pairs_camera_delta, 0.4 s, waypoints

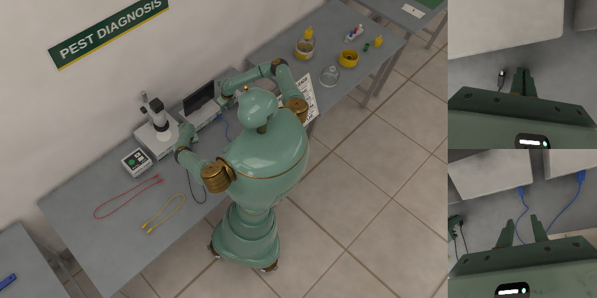R 6 -240 2118, -9 46 88, 73 -58 37, 35. L -207 -9 2150, -4 44 90, 94 -28 18, 3. Base. Camera 1854, 0 -52 -85

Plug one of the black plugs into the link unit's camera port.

R: position x=-7 y=+28 z=-5 rotation rx=-10.6 ry=-13.6 rz=+9.3 | L: position x=+32 y=-48 z=-28 rotation rx=+3.9 ry=+5.0 rz=-9.3 grip=-3 | base forward=+0 left=+0 turn_left=+0.0
